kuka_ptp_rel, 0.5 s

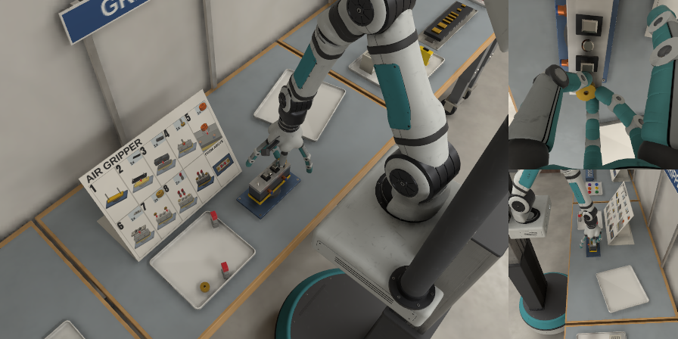R joints 6 27 134 23 16 22, 440 -15 109, 8 9 -99, 64 -76 -2, 15, tips 0 -16 146, 89 -29 145, 5 10 143, -13 16 147, -89 -29 145. Torso joints 830. Base. Camera -55 656 1217, 38 -44 -81, -74 -67 1

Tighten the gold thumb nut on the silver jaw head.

PTP_REL {A1 0.43, A2 -0.16, A3 0.23, A4 -0.43, A5 0.57, A6 -2.94}
GRIP(4.9)
SET_thumb({thumb_x -2.0, thumb_y -23.6, thumb_z 14.8})
SET_middle({middle_x 9.3, middle_y 5.8, middle_z 5.6})
SET_ring({ring_x -6.1, ring_y 27.2, ring_z 15.9})
